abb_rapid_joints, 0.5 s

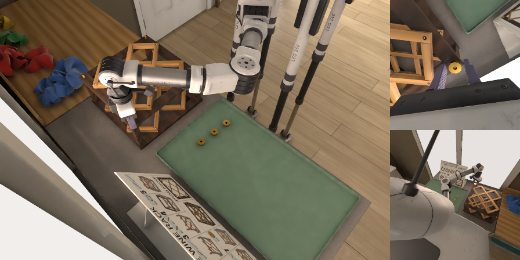R joints -38 96 81 81 85 100 161, 822 -29 173, 0 0 -100, 42 91 0, 40. Torso joints 685. Base. Camera 1024 527 934, -35 -41 -84, -72 70 -4
MoveAbsJ [-38.0,96.4,80.9,81.1,84.8,99.8,160.6], vmax, fine, tool0;
g_MoveTo 39.8;
Set_torso [685.3];
Set_base [0.0,0.0,0.0];

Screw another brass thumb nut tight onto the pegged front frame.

MoveAbsJ [-41.7,101.1,80.2,83.7,79.7,100.6,146.3], vmax, fine, tool0;
